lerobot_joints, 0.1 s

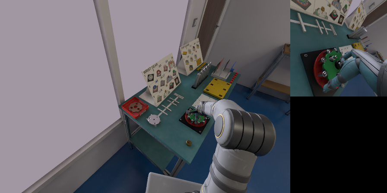R joints 1 25 -6 109 -8 11 7, 544 -58 868, -4 -7 -100, 99 -12 -3, 76, tips 12 -12 103, 17 35 53, 4 118 95. Torso joints 503. Base. Camera 21 176 1481, 72 15 -68, 20 -98 0
{"j1.pos": 1.4, "j2.pos": 24.5, "j3.pos": -5.9, "j4.pos": 109.0, "j5.pos": -8.0, "j6.pos": 11.5, "j7.pos": 6.6, "grip.pos": 95, "thumb_x.pos": 12.4, "thumb_y.pos": -12.1, "thumb_z.pos": 102.5, "index_x.pos": 17.1, "index_y.pos": 35.1, "index_z.pos": 53.3, "middle_x.pos": 3.7, "middle_y.pos": 118.3, "middle_z.pos": 95.1, "t1.pos": 503.2, "forward.pos": 0.0, "left.pos": 0.0, "turn_left.pos": 0.0}

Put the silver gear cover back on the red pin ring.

{"j1.pos": 0.4, "j2.pos": 18.9, "j3.pos": -6.0, "j4.pos": 107.3, "j5.pos": -8.2, "j6.pos": 18.9, "j7.pos": 7.2, "grip.pos": 95, "thumb_x.pos": 12.9, "thumb_y.pos": -11.7, "thumb_z.pos": 102.9, "index_x.pos": 17.3, "index_y.pos": 34.2, "index_z.pos": 53.8, "middle_x.pos": 3.8, "middle_y.pos": 118.3, "middle_z.pos": 95.0, "t1.pos": 503.2, "forward.pos": 0.0, "left.pos": 0.0, "turn_left.pos": 0.0}
